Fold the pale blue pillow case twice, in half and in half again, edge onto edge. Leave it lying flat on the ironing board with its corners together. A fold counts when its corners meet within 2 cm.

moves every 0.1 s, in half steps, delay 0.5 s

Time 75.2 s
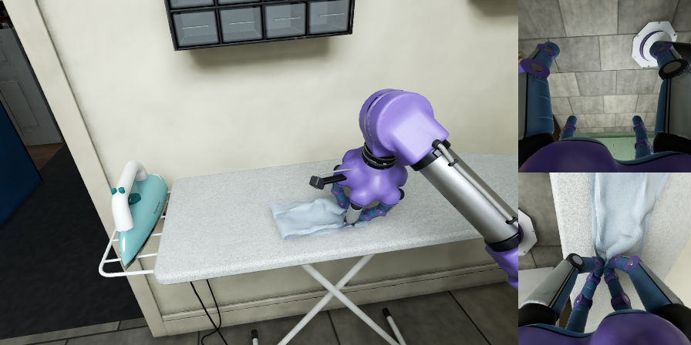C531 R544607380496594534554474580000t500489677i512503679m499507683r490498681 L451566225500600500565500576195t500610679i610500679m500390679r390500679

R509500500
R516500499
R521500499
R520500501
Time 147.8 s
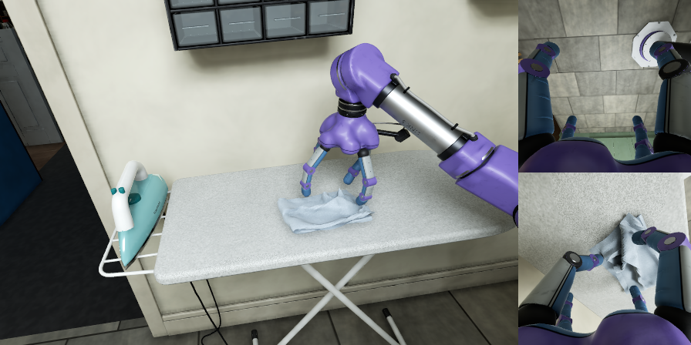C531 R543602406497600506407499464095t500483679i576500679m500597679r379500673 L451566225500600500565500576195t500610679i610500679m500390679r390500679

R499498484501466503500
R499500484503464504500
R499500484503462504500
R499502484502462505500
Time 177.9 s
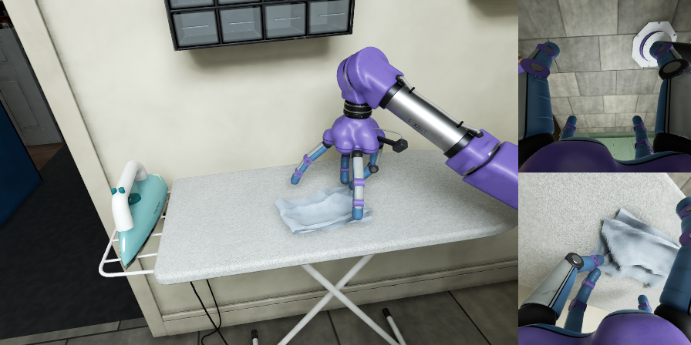C531 R546604406495600499400496509123t500485679i638500662m500628669r476500679 L451566225500600500565500576195t500610679i610500679m500390679r390500679

R509496495505476503500
R512496494507470503500
R511496496505472503500
R505498498504482502500
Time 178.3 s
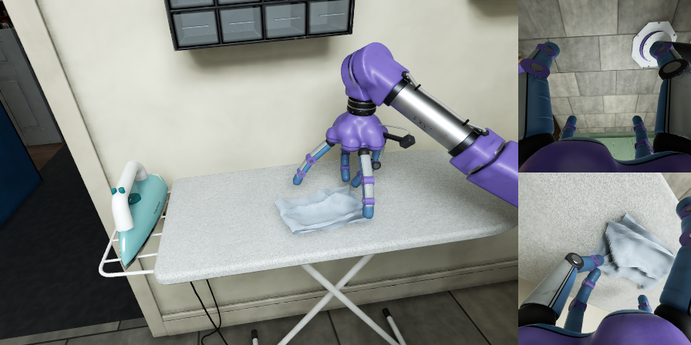C531 R547603405495600500400495498123t500485679i638500662m500628669r476500679 L451566225500600500565500576195t500610679i610500679m500390679r390500679

hold
R500500500
hold
hold
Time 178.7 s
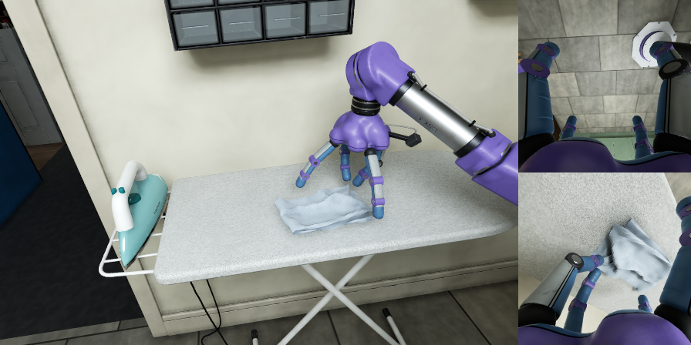C531 R549602405493600503402494481123t500485679i638500662m500628669r476500679 L451566225500600500565500576195t500610679i610500679m500390679r390500679

Rt500489499i488500509
Ri482500511
Rt500474508i482500510
Rt500470508i482500509
Rt500470506i481500508
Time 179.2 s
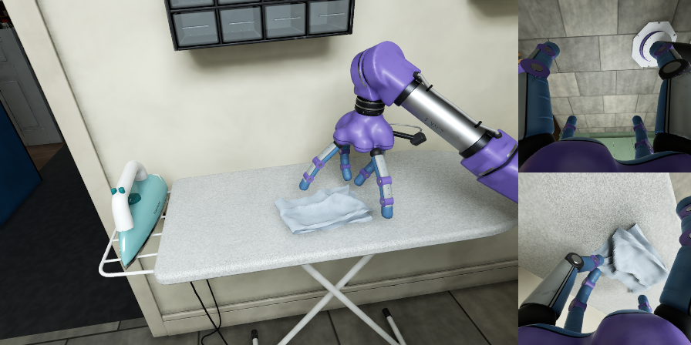C531 R549602405492600504403493476123t500485679i638500662m500628669r476500679 L451566225500600500565500576195t500610679i610500679m500390679r390500679

Rt500469503i481500507
Rt500469500i481500506
Rt500469498i480500505
Rt500469495i480500504
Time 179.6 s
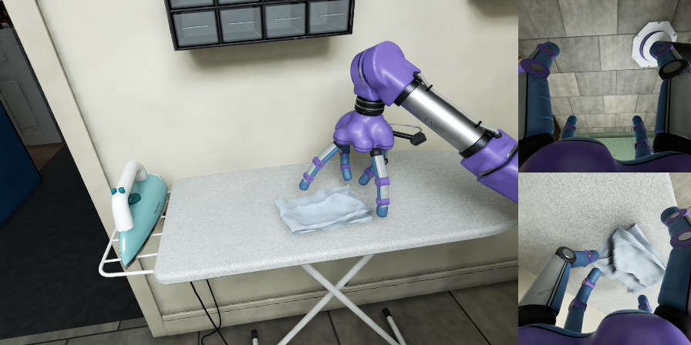C531 R549602405492600504403493476148t500460685i619500673m500628669r476500679 L451566225500600500565500576195t500610679i610500679m500390679r390500679

Rt500469493i480500503
Rt500470490i480500502
Rt500471487i480500500
Rt500472485i480500500
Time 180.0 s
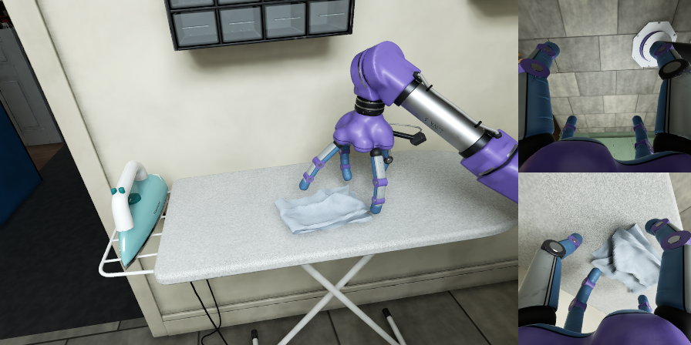C531 R549602405492600504403493476187t500421687i597500681m500628669r476500679 L451566225500600500565500576195t500610679i610500679m500390679r390500679

Rt500473483i481500499
R497500496498496499500t500480485i482500498
R497500496498494499500i487500497
R495500496498494499500i491500497
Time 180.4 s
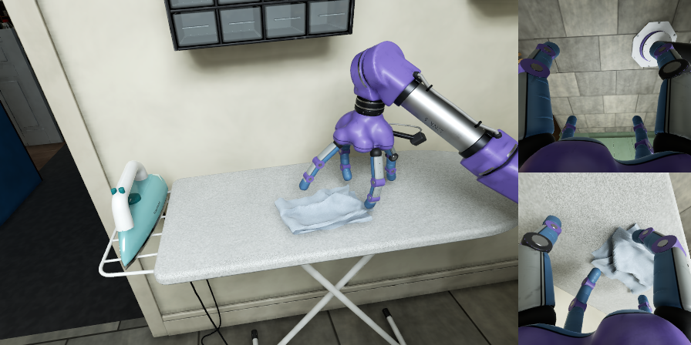C531 R549602405492600504403493476195t500383676i572500684m500628669r476500679 L451566225500600500565500576195t500610679i610500679m500390679r390500679

R496500498498494499500t500498499i494500497
R495500497498494499500t500498499
R495500496498494499500t500499500
R497500496498494499500t500501501
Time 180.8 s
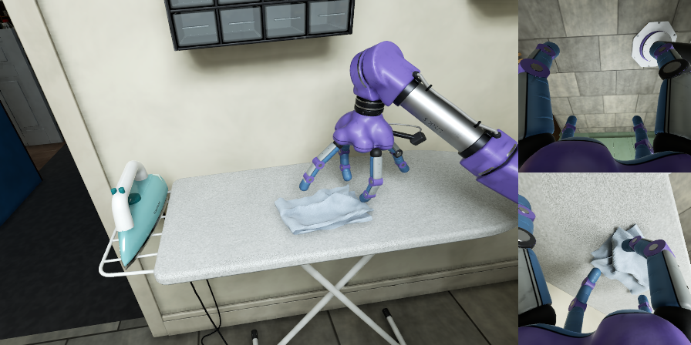C531 R549602404492600503404493474195t500356658i551500682m500628669r476500679 L451566225500600500565500576195t500610679i610500679m500390679r390500679

R498504499
R498512499500498500500
R498514499t500501500
R500508500
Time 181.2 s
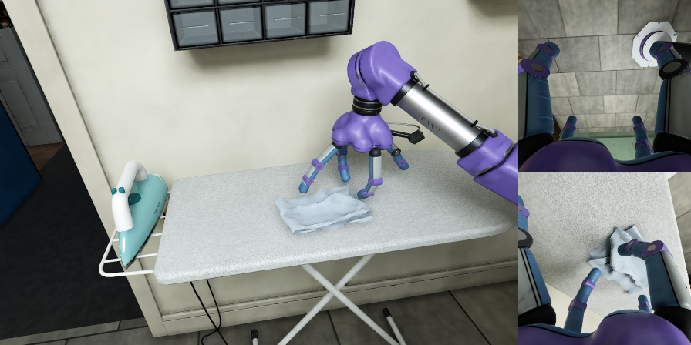C531 R548602403493600501405494469195t500353656i545500679m500628669r476500679 L451566225500600500565500576195t500610679i610500679m500390679r390500679

hold
Rt500498499
hold
R500502500
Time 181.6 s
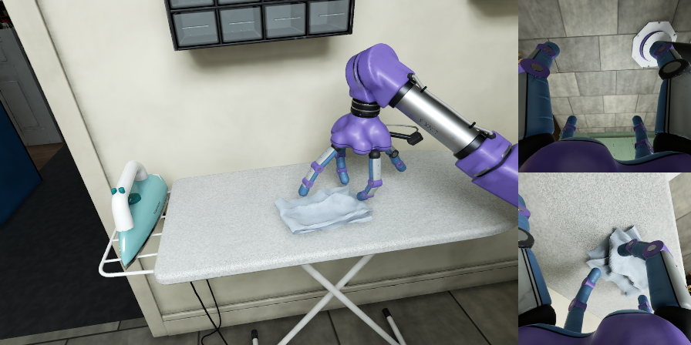C531 R548604403493600501406494468195t500355658i545500679m500628669r476500679 L451566225500600500565500576195t500610679i610500679m500390679r390500679

R502512501496500498500t500501501
R503522504495500497500
R501526503494500499500
R500526500494500499500t500501500
R502522501
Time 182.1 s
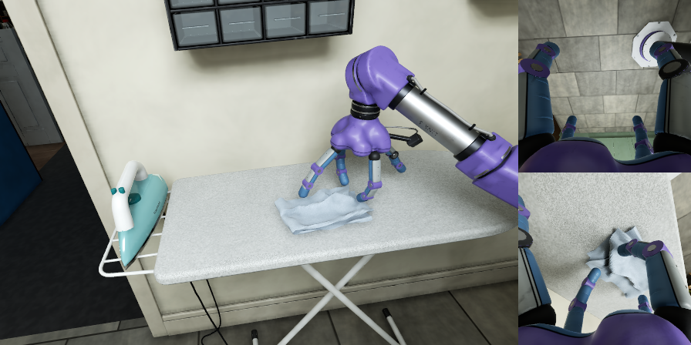C531 R548604403493600501406494468195t500353657i545500679m500628669r476500679 L451566225500600500565500576195t500610679i610500679m500390679r390500679

R499514502
R500510500t500499499
Rt500498499
R501506498
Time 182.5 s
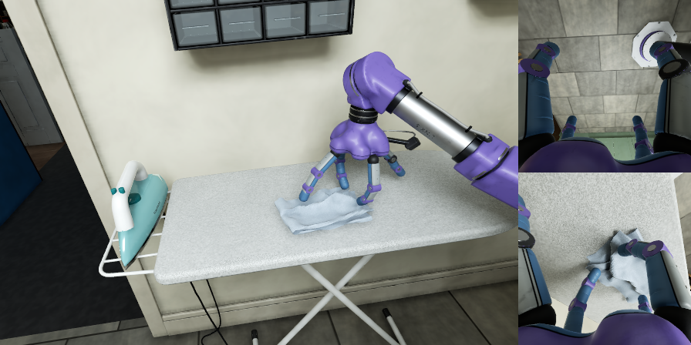C531 R548609403494600497406493468195t500354658i545500679m500628669r476500679 L451566225500600500565500576195t500610679i610500679m500390679r390500679

hold
Rt500501501
R500506500498500499500
hold
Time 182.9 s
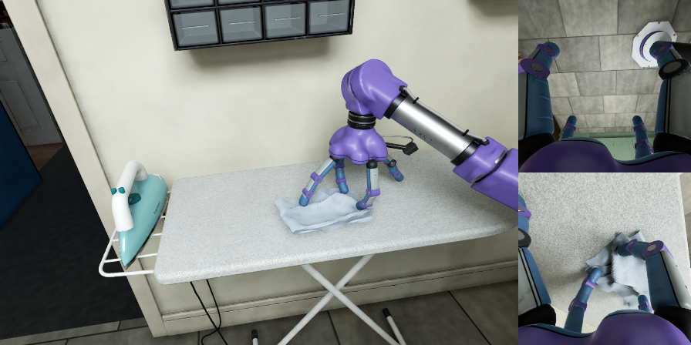C531 R548611404494600496406493468195t500355657i545500679m500628669r477500678 L451566225500600500565500576195t500610679i610500679m500390679r390500679

hold
R501504498t500501500
hold
hold
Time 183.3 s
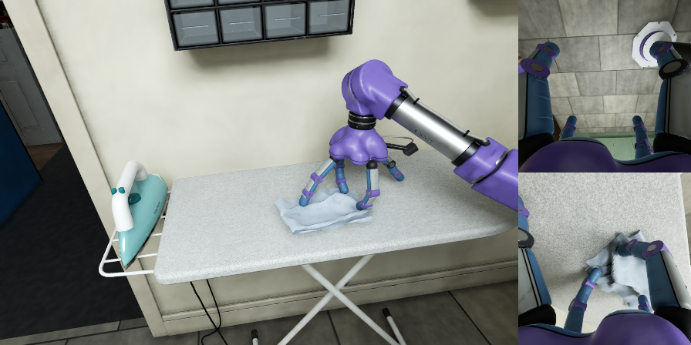C531 R548611403494600496406493468195t500353657i545500679m500628669r477500678 L451566225500600500565500576195t500610679i610500679m500390679r390500679

R501506498t500499499
Rt500498499
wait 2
Rt500501501
hold
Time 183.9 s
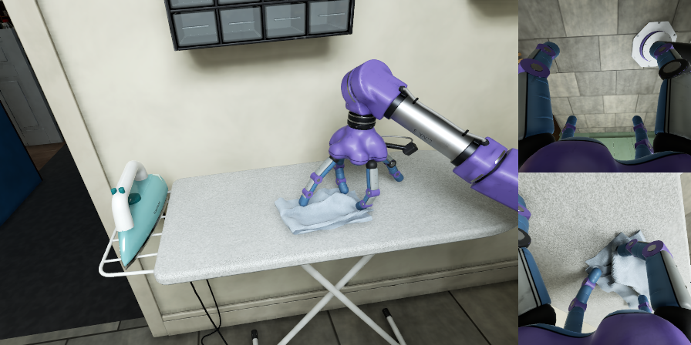C531 R548611404495600496406494468195t500353656i545500679m500628669r477500678 L451566225500600500565500576195t500610679i610500679m500390679r390500679

Rt500502501
Ri512500501
Ri512500500
Rt500499499i513500500
Rt500498499i513500500
Ri513500500
hold
Rt500501501
Rt500502501
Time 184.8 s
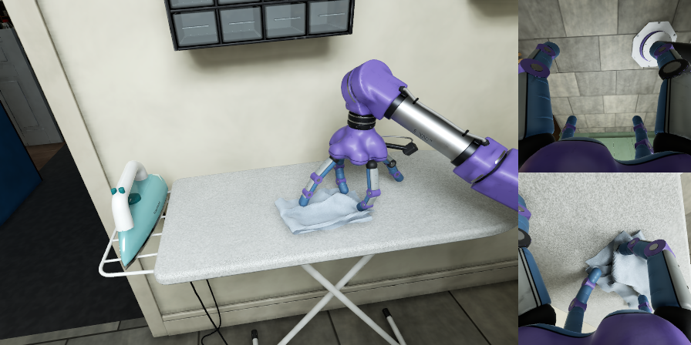C531 R548611404495600496406494468195t500355657i553500679m500628669r477500678 L451566225500600500565500576195t500610679i610500679m500390679r390500679

Rt500502501
Rt500502501
Rt500504502
hold
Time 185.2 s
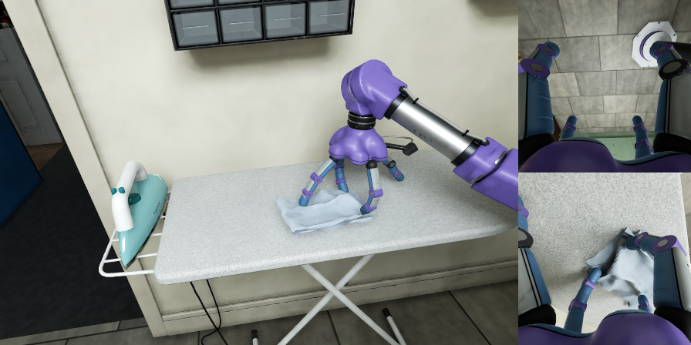C531 R548611404495600496406494468195t500353656i565500679m500628669r477500678 L451566225500600500565500576195t500610679i610500679m500390679r390500679

hold
Rt500503501i519500500
hold
Ri518500500
Ri513500499
R501506498i509500500
hold
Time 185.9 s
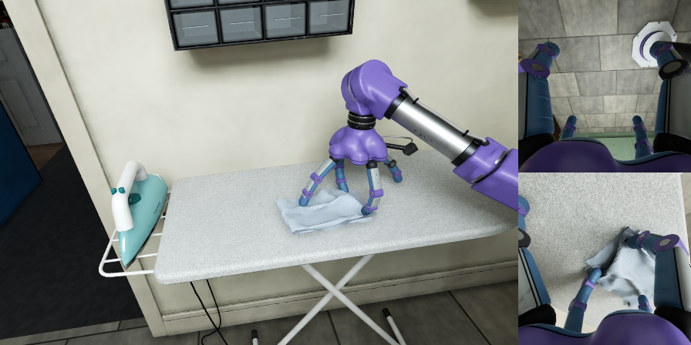C531 R548611404494600496406494468195t500359660i566500679m500628669r477500678 L451566225500600500565500576195t500610679i610500679m500390679r390500679

hold
hold
hold
R501502498
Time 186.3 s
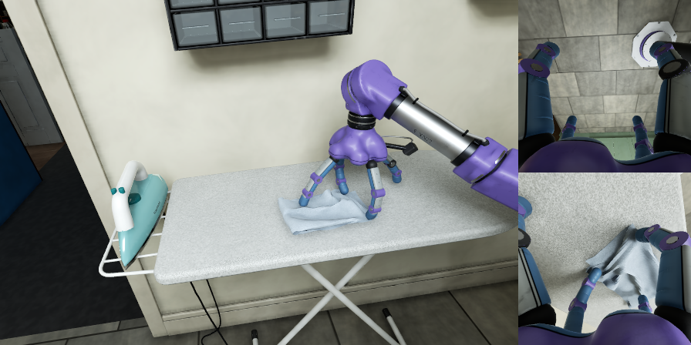C531 R548611404495600496406494468195t500361660i585500679m500628669r477500678 L451566225500600500565500576195t500610679i610500679m500390679r390500679

R501496498
R501484498
R500474500500500500500
R500464500505500503500
R500462500509500504500
R501476498
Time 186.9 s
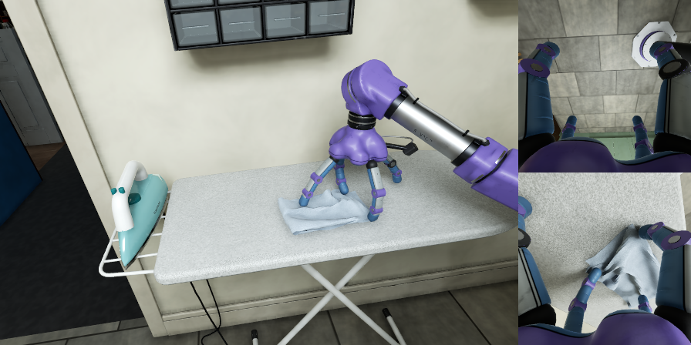C531 R548611403495600496406494468195t500361660i590500679m500628669r476500678 L451566225500600500565500576195t500610679i610500679m500390679r390500679

R500492500
hold
hold
hold
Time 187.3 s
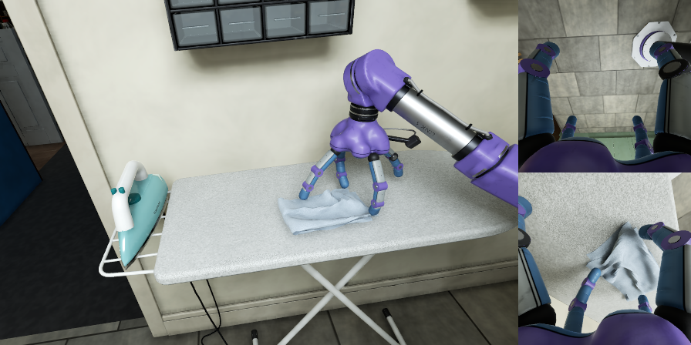C531 R548604403493600499406493468195t500361660i590500679m500628669r476500679 L451566225500600500565500576195t500610679i610500679m500390679r390500679

R488498507504504497500
R474496516506506496500
R468496520507508495500
R471498519507508495500
R471498519507508495500
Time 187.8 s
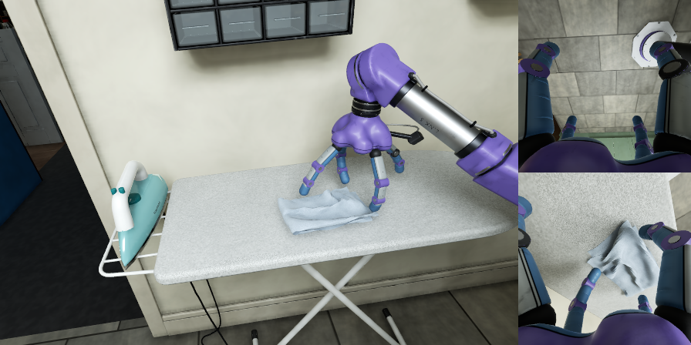C531 R548603403493600500406493468195t500361660i590500679m500628669r476500679 L451566225500600500565500576195t500610679i610500679m500390679r390500679

R472496517506508496500
R481496511
hold
hold
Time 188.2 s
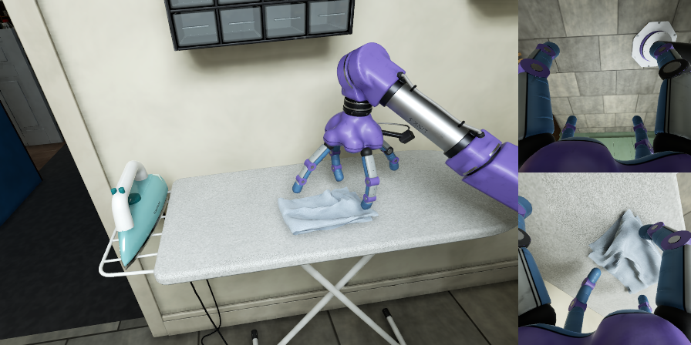C531 R544603407496600504404497472195t500361660i590500679m500628669r476500679 L451566225500600500565500576195t500610679i610500679m500390679r390500679

R500500500
hold
Rt500515512i511500499m500486508r492500500
Rt500526516i519500495m500481509r490500501
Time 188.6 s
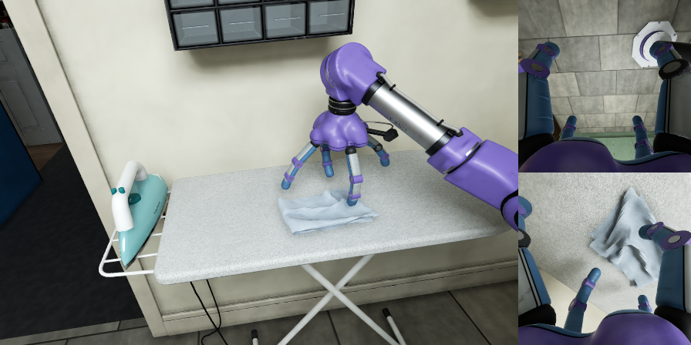C531 R539602410498600507403500476195t500361660i590500679m500628669r476500679 L451566225500600500565500576195t500610679i610500679m500390679r390500679

Rt500528516i519500495m500481509r481500506
Rt500529512i519500493m500483506r481500505
Rt500530510i519500493m500487504r481500505
Rt500531507i516500493m500490502r480500503
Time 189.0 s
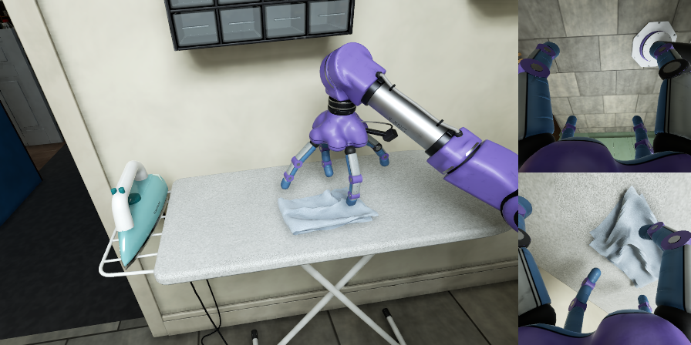C531 R539602410498600507403500476195t500364663i592500679m500626670r475500679 L451566225500600500565500576195t500610679i610500679m500390679r390500679

Rt500531504i513500494m500492501r480500502
Rt500532501i510500495m500493500r480500501
Rt500532499i507500497m500493500r480500500
Rt500529496i506500497m500493500r480500499
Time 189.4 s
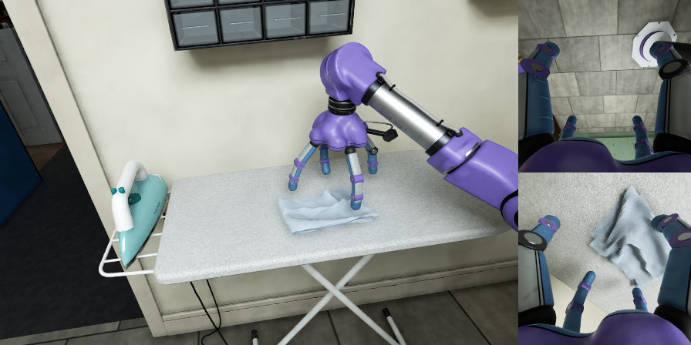C531 R539602410498600507403500476183t500401682i616500672m500603680r454500684 L451566225500600500565500576195t500610679i610500679m500390679r390500679

Rt500521495i505500498m500493500r480500498
Rt500514495i505500498m500493500r480500497
Rt500507496m500494499r480500496
Rm500494499r480500495
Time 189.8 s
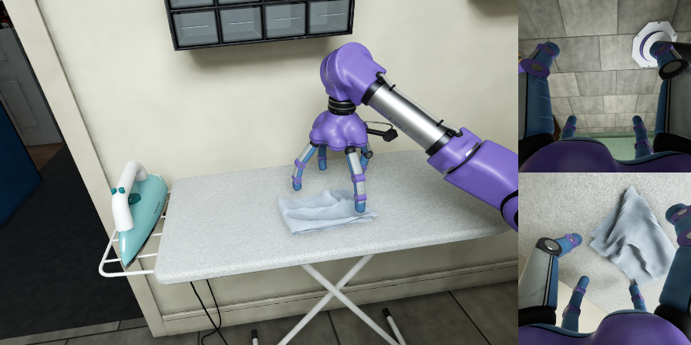C531 R539602410498600507403500476132t500442686i630500666m500594681r430500686 L451566225500600500565500576195t500610679i610500679m500390679r390500679

R500504500t500501499m500494499r481500494
R500506500498500499500m500494499r483500494
R500508500r486500493
R499508502m500497499r489500494
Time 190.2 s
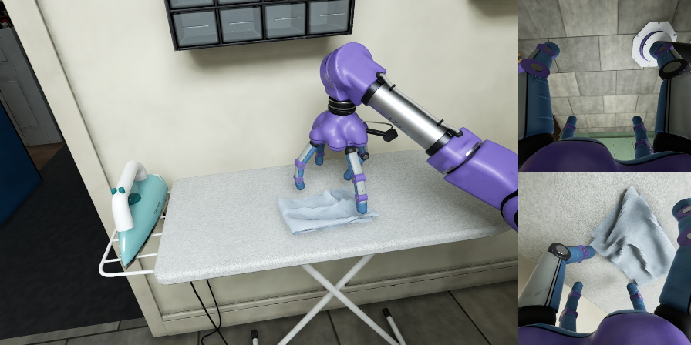C531 R539602410498600507403500476102t500464680i636500663m500585681r406500684 L451566225500600500565500576195t500610679i610500679m500390679r390500679

R500508500498500499500
R500508500
R500508500r498500499
R500508500498500499500
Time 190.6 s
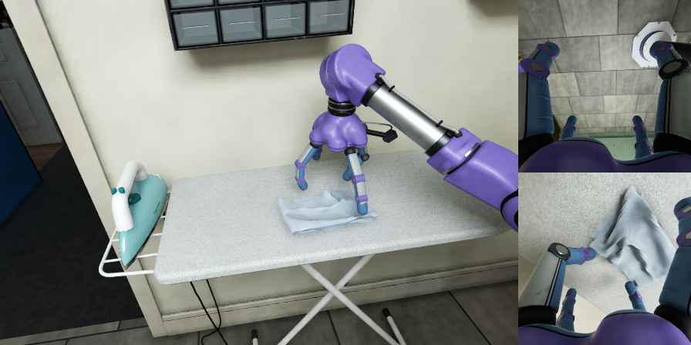C531 R539603410499600506403500476094t500465679i637500663m500579680r385500677 L451566225500600500565500576195t500610679i610500679m500390679r390500679

hold
hold
hold
R500512500500502500500
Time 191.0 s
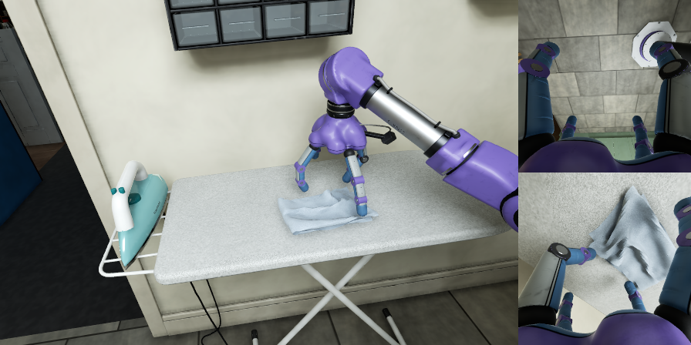C531 R539605410499600505403500476093t500465679i637500663m500577679r379500673 L451566225500600500565500576195t500610679i610500679m500390679r390500679

R499522502
R498526499
R498522499
R500518500499500502500
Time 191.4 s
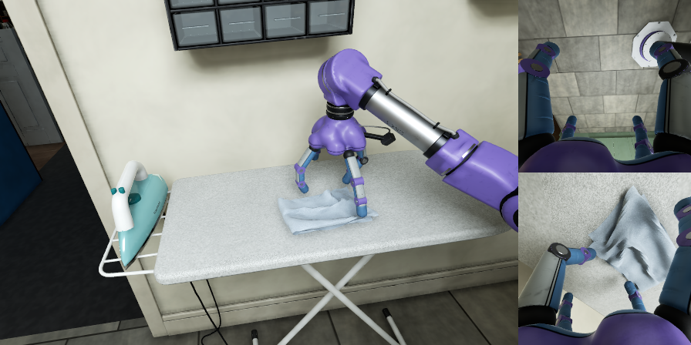C531 R539605410499600505403501476093t500465679i637500663m500577679r378500673 L451566225500600500565500576195t500610679i610500679m500390679r390500679

R500512500
R500508500
hold
hold
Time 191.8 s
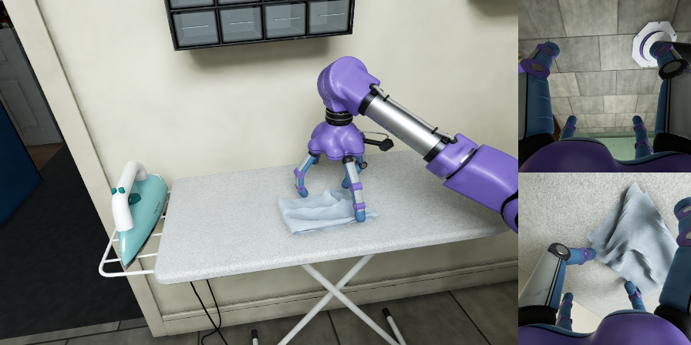C531 R539610410500600504403501477093t500465679i637500663m500577679r378500673 L451566225500600500565500576195t500610679i610500679m500390679r390500679

hold
R501504498
hold
hold
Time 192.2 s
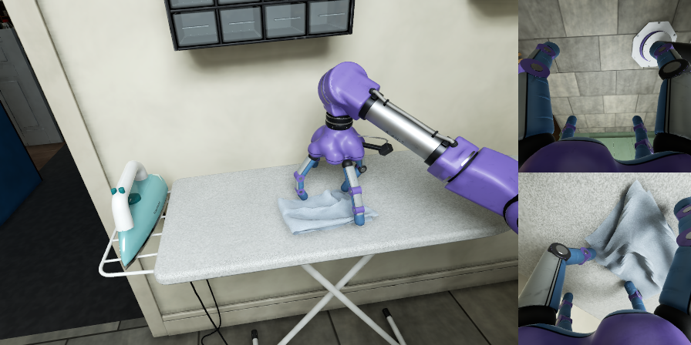C531 R539611410499600504403500477092t500465679i637500663m500577679r378500673 L451566225500600500565500576195t500610679i610500679m500390679r390500679

R500504500m500512500
hold
Rm500512500
Rm500509500
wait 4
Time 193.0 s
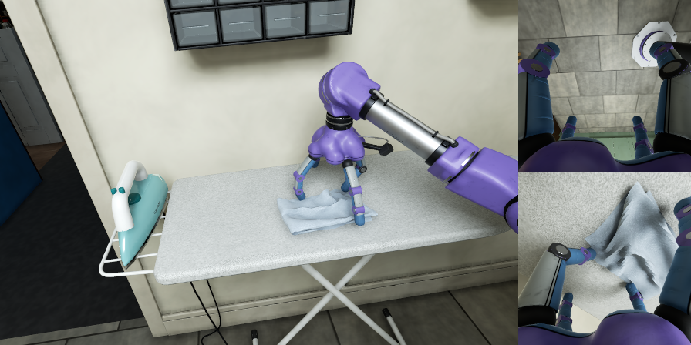C531 R539611410499600504403500477101t500465679i637500663m500586679r378500673 L451566225500600500565500576195t500610679i610500679m500390679r390500679

hold
hold
R500506500
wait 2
Rm500507500
Rm500504501
Rm500504501
Rm500505501
Rm500506500
Rm500507500
Rm500508500
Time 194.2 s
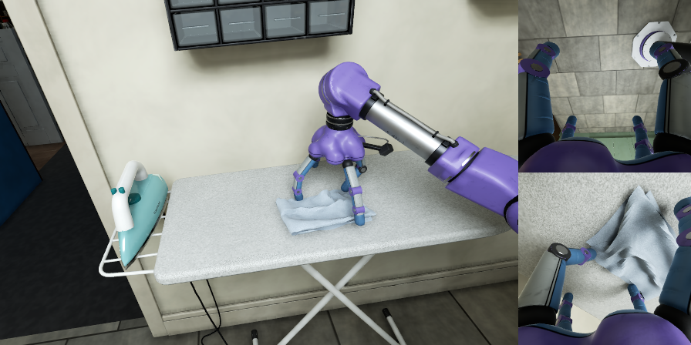C531 R539611410498600504403499477106t500466678i637500663m500591680r378500673 L451566225500600500565500576195t500610679i610500679m500390679r390500679

Rm501508500
Rm501508499
Rm501509499
Rm501509498
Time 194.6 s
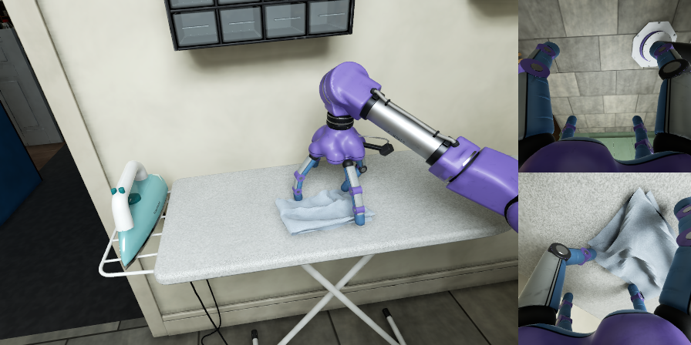C531 R539611410498600504403499477107t500466678i637500663m499593681r378500673 L452566225500600500565500576195t500610679i610500679m500390679r390500679

Rm501508498
Rm500507499
Rm500505499
hold
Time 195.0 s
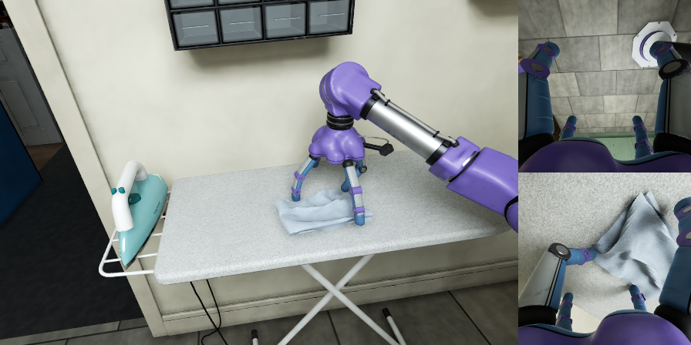C531 R539612410498600504403499477115t500466678i637500663m499600681r378500673 L451566225500600500565500576195t500610679i610500679m500390679r390500679

hold
R499502497
R499496497
R500486500
R499474502
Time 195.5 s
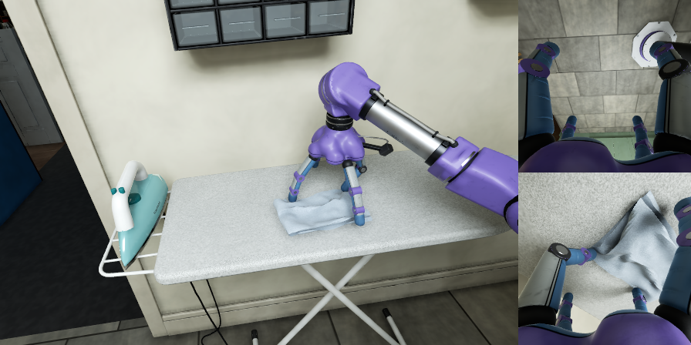C531 R539612410499600504403500477123t500466678i637500663m500609679r378500673 L451566225500600500565500576195t500610679i610500679m500390679r390500679

R498464508504500500500
R498460513511500501500
R500472509
hold
hold
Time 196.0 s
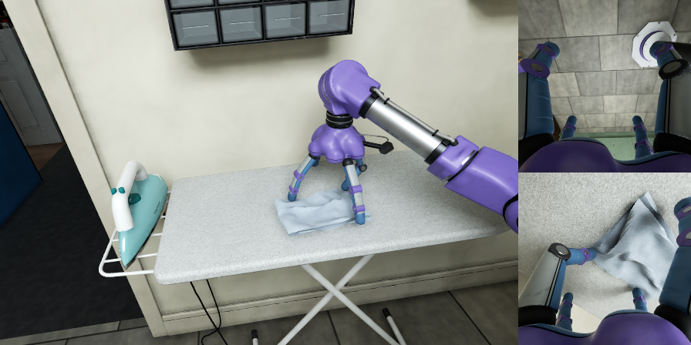C531 R539609410499600504403500477124t500465679i637500663m500609679r378500673 L451566225500600500565500576195t500610679i610500679m500390679r390500679

R499498502499500502500
R499494502501500503500
hold
hold
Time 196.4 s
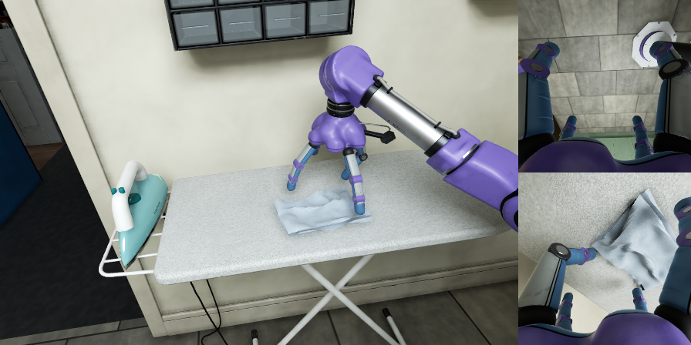C531 R539603412498600509403500477125t500465679i637500663m500609679r378500673 L451566225500600500565500576195t500610679i610500679m500390679r390500679

hold
Rt500483500i486500509m500493501r513500505
Ri482500510m500480505r519500507
Rt500482500i482500510m500480505r519500507
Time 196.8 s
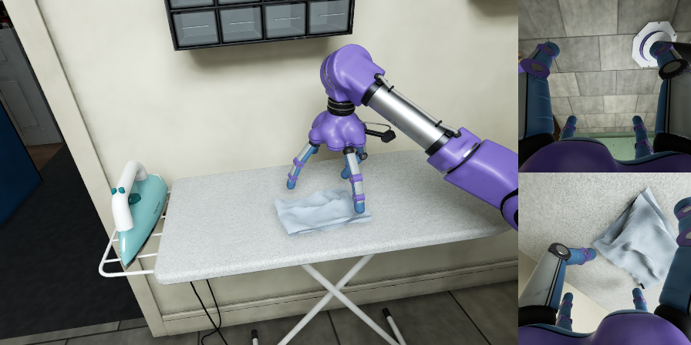C531 R538603412497600509403499477125t500465679i637500663m500609679r378500673 L451566225500600500565500576195t500610679i610500679m500390679r390500679

Rt500487500i481500509m500480504r519500506
Ri481500507m500485502r520500504
Ri481500507m500488501r520500504
Ri481500506m500491500r519500503
Ri480500504m500493499r516500501
